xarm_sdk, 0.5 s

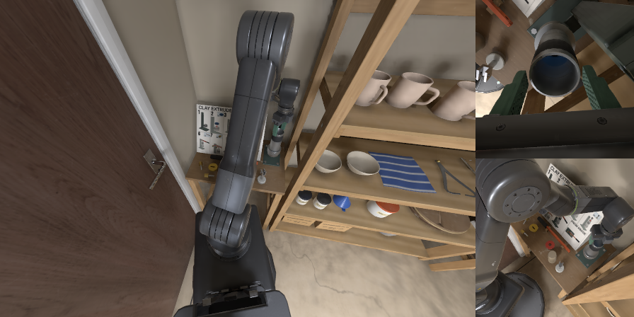R 507 -313 243, 0 0 -100, 59 -81 0, 62. Camera -93 -12 794, 62 -9 -78, -14 -99 0
arm.set_servo_cartesian([507.2, -313.4, 242.5, -179.8, 0.2, 36.3])
arm.set_gripper_position(483)

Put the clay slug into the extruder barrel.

arm.set_servo_cartesian([495.8, -297.4, 259.4, -179.6, 0.2, 37.2])
arm.set_gripper_position(524)
